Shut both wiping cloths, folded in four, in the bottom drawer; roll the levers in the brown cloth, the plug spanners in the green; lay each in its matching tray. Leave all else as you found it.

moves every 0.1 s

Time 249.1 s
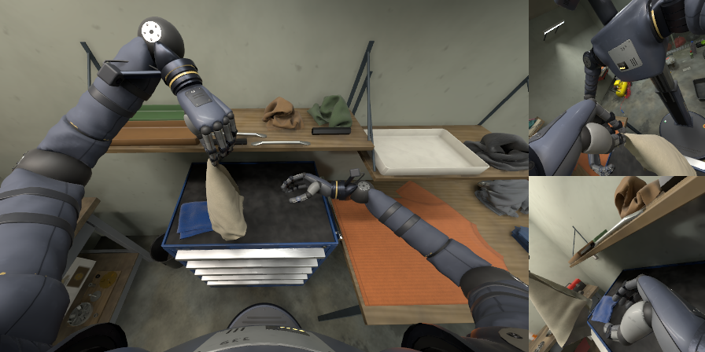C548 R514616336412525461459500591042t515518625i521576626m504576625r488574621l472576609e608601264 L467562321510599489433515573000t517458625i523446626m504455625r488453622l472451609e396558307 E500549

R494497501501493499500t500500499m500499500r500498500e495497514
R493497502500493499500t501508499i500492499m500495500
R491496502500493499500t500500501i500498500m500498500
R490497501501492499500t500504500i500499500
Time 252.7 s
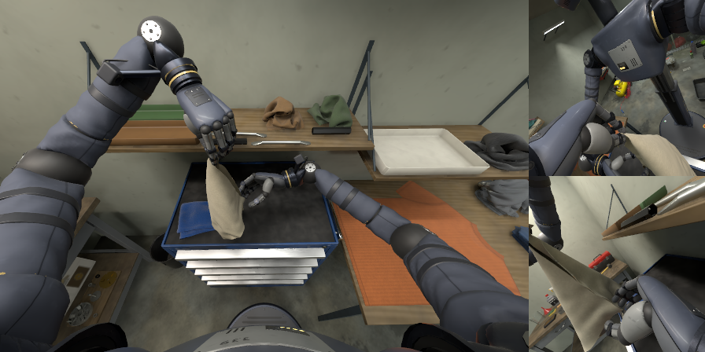C548 R480614328437531429425500566033t515523624i521571625m504571625r488572621l472574609e583603289 L467562321510599489433515573000t517458625i523446626m504455625r488453622l472451609e396558307 E500549

R499500498
R498501497
R498501498
hold
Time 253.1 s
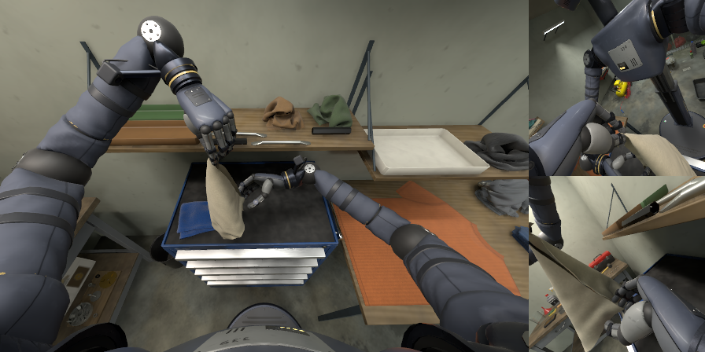C548 R479614327437531429425500566033t515523624i521571625m504571625r488572621l472574609e583603289 L467562321510599489433515573000t517458625i523446626m504455625r488453622l472451609e396558307 E500549

hold
hold
hold
Rl500499500
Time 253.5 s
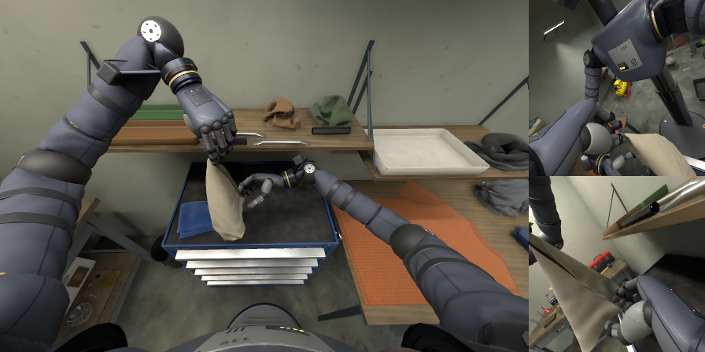C548 R479614328437531429425500566033t515523624i521571625m504571625r488572621l472574609e583603289 L467562321510599489433515573000t517458625i523446626m504455625r488453622l472451609e396558307 E500549

Rt500504500i500496500m500496500r500495500l500495500
hold
Rm500495500r500495500l501495500
Rt500503500i500497500m500495500r500495500l501494500
